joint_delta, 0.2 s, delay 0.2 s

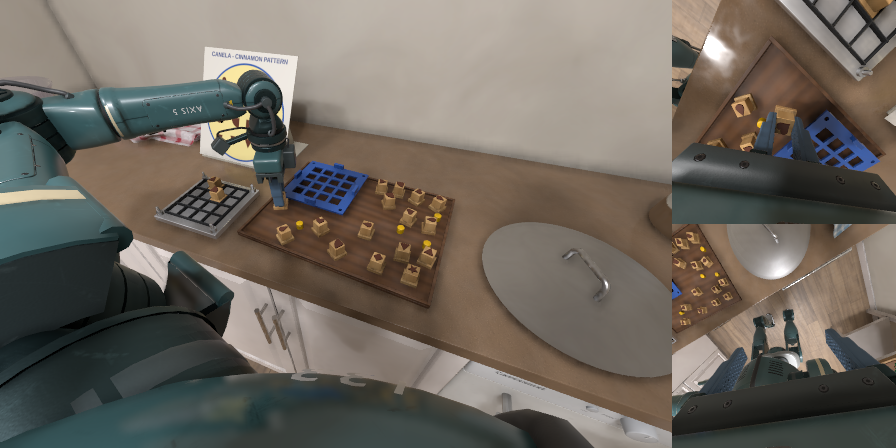R joints 161 28 -116 85 -30 109 -127, 324 -140 1361, 0 0 -100, 0 -100 0, 110. L joints 107 83 -108 109 -88 89 -23, 386 418 987, 0 -1 -100, 76 65 0, 22. Torso joints 415. Base. Head 37 44. Camera 95 49 1346, 57 43 -70, 60 -80 0

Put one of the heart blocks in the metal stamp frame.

L524658555522480593209491 B500500500
